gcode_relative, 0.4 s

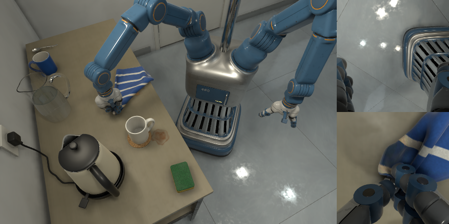R 540 -384 825, 0 0 -100, -79 61 0, 0, tips 0 -3 115, 20 7 119, -20 7 119. L 290 330 722, 0 0 -100, 0 -100 0, 115, tips 0 72 116, 15 -71 117, -15 -71 117. Camera 951 52 1584, -51 -22 -83, -33 94 -4

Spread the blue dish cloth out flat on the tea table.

T1 G91 G1 X33.2 Y-0.1 Z0.1 A0.0 B0.3 C1.0 S0.0
